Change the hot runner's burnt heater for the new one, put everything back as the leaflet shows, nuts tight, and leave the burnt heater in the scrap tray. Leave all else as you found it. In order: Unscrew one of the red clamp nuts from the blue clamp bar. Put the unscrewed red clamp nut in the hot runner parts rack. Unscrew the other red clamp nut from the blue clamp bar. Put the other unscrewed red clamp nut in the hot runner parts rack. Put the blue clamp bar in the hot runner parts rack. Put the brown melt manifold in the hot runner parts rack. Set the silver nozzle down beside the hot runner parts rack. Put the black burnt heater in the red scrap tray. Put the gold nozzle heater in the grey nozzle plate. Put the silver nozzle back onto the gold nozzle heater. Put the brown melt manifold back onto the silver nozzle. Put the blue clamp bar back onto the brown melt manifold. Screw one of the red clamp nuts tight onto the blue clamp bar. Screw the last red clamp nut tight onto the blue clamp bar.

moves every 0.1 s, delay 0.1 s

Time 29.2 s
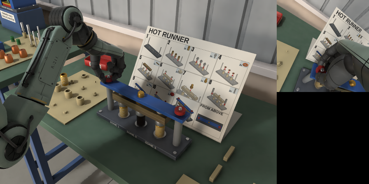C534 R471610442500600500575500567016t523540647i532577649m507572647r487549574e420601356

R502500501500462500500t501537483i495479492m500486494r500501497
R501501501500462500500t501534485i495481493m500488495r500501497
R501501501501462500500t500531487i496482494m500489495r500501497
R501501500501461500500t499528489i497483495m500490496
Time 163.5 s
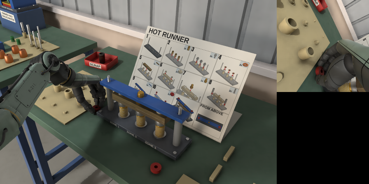C534 R456643445533593484549498587022t519536648i531578650m508576649r487549573e413590340

R492493488t501503500m500499500r500501497
R485495479r500501497
R480498471t501505499r500501497
R480500471t502506498m500498499
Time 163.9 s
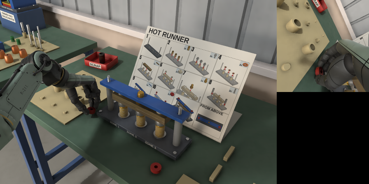C534 R450641438533593484549498587022t519535648i531577650m508576649r487550569e412590334

R484501475t502508498i499496499r500502499
R489505482i499495499m500497499
R493509489t501508498i499494499r500501499
R497509496
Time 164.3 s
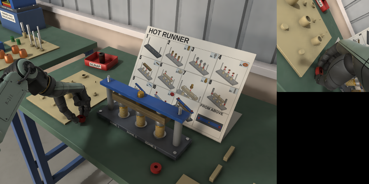C534 R444642428533593484549498587022t520536648i531577650m508576649r487552568e413588323

R499507499
R500505499
R500505499
hold
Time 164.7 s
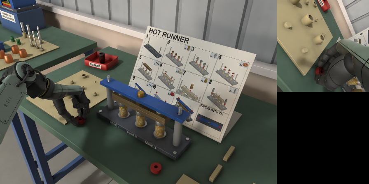C534 R443643428533593485549497587021t520536648i531576650m508576649r487552567e413588322

hold
Rt501506499i499496499m500498500
R500505499500501501500t500502500i500499500m500499500
Rt500499500i500501500m500501500
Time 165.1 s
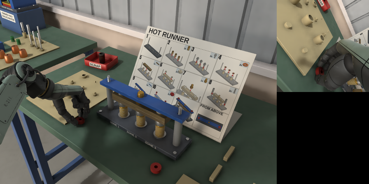C534 R443644428533593485549497587022t520535648i531576650m508576649r487552567e413588322

hold
Ri500501500
R500502499499499501500t500499500i500501500m500501500
R500498499t501497500i500503500m500504500
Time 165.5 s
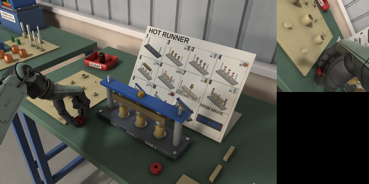C534 R443644428533593485549497587025t519534648i531578650m508577648r487552567e413588322

R500493499t501492500i500509500m500509501r500498504
R500490500t500490500i500511500m500512501r500497507
R500489499500500501500t500489500i500511500m500512501r500497508
R501488499502500504500t500491501i500508500m500509501r500499507
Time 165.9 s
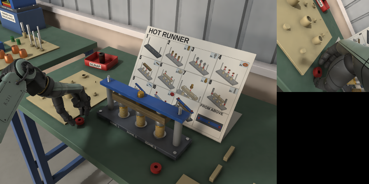C534 R443641427532594484549498587044t520525648i531588650m508588649r487549573e413588322

R501487499503500507500m500505500r500500505
R502486499503500508500t500498500r500500503
R502488498504500507500r500500502
R501492499504500507500
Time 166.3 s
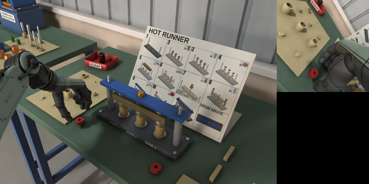C534 R443635427522597489549499587058t520518649i531594650m508595650r487548579e411587320

R501497499503500507500
R502505499504500508500
R502510499505500509500
R502511499504500509500
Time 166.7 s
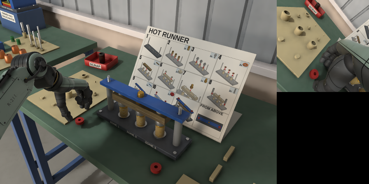C534 R443635427510599495549499587057t520518649i531594650m508595650r487548580e408587318

R501510499503500507500
R500507499503500504500
R500504500502501503500
R501502500
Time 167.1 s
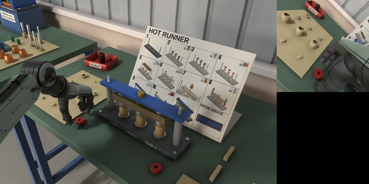C534 R443639426501600500549500587057t520518649i531594650m508595650r487548580e405586317

hold
hold
R500505500t500502500i500498500m500499500
R501510500t500505500i500495500m500495500
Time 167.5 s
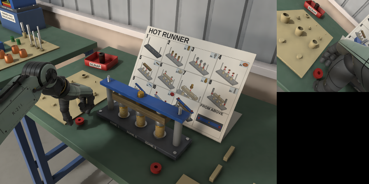C534 R443640427500600500549500587057t520518649i531594650m508595650r487548580e405586317

R501512500t500508500i500491500m500492500
R501511501t500510500i500490500m500490500
Rt500510500i500489500m500490500
R500502500t500510500m500489500
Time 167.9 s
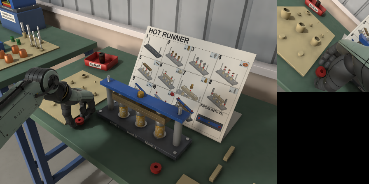C534 R444645427500600500549500587038t520528649i531584650m508585650r487548580e405586317

Rt500508500i500494500m500495500
Rt500503500i500496500m500495500
R501500500t500500499i500498499m500499499
Rt500504498i499497498m500497498r500500498
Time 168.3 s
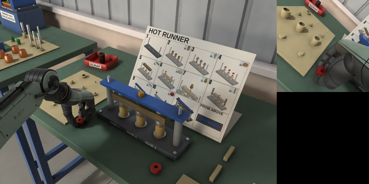C534 R444645427500600500549500587025t520533649i531577650m508578650r487548580e405586317

R500500500t501510497i499496498m500497498r500500496
Rt500506499i499498500m500499500
R500498500m500498500r500500496
R500495500r500500497
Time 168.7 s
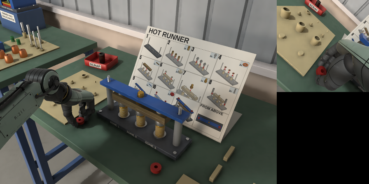C534 R444645427500600500549500587024t520534648i531577650m508578650r487549576e405586317

R500491500t500506499i500496499m500496499r500500497
R500489500r500501497
R500491500
R500494500t501507498i499496499r500501497
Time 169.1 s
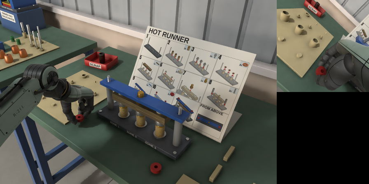C534 R444641427500600500549500587024t520534648i531577650m508577650r487549572e405586317

R500496500t501508498m500496499r500501497
Rt501509498i499495499m500495498
Rr500501498
Rr500501499
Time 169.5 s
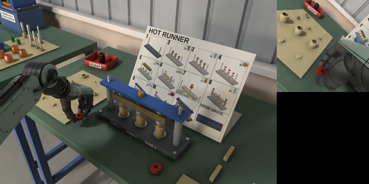C534 R444640427500600500549500587024t520534648i531577650m508577650r487550568e405586317

R500500500500499500500
R500497500
R501494501500498500500
R501488501500495500500
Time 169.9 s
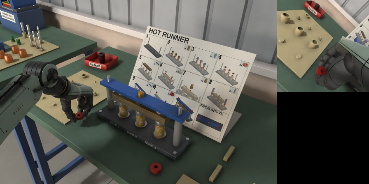C534 R444639427500600500548500588024t520534648i531576650m508577649r487551568e405586317

R502482501500493500500
R504476502500491500500
R507472504500488500500
R511467507500486500500
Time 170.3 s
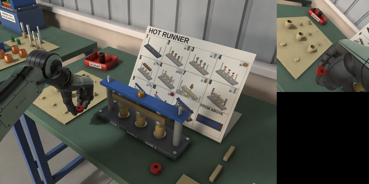C534 R445630428500600500537500593024t520534648i531576650m508577649r487551568e404587320

R516463509500484500500
R520462512499483500500
R522463513499483500500
R525464515499483501500
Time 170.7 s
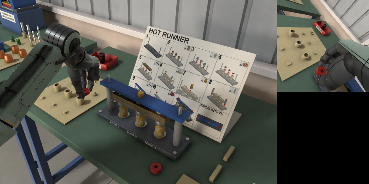C534 R453614432501600501513499599023t520534648i531576650m508577649r487551568e408589333

R527467515499483501500
R527472515500483500500
R525477514500484500500
R520484512499484500500
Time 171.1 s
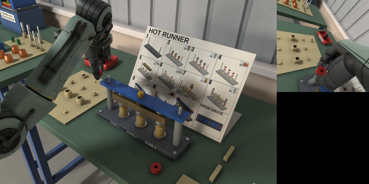C534 R464601438500600501486499599023t520534648i531576650m508577649r487551568e422589352

R516491510499485500500
R511500507500487500500
R507506504500489500500
R504509502500492500500
